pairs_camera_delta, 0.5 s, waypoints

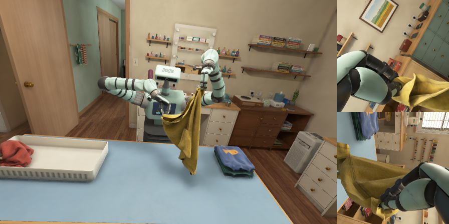R -22 16 856, -1 93 -36, 100 3 4, 0, tips 13 34 106, 20 40 105, 6 41 107. L 167 -111 714, -7 100 2, 27 0 96, 0, tips 15 -42 100, 19 -50 106, 4 -41 103. Base. Camera 1514, 11 -91 -41

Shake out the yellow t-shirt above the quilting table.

R: position x=-32 y=-40 z=-13 rotation rx=+3.8 ry=+2.1 rz=+0.3 thumb thumb_x=+2 thumb_y=+24 thumb_z=-10 index index_x=-3 index_y=-11 index_z=-5 middle middle_x=-2 middle_y=-9 middle_z=-5 | L: position x=+5 y=-8 z=+26 rotation rx=+2.7 ry=-3.2 rz=+0.0 thumb thumb_x=+3 thumb_y=-26 thumb_z=-18 index index_x=-3 index_y=+29 index_z=-16 middle middle_x=+0 middle_y=+7 middle_z=-5
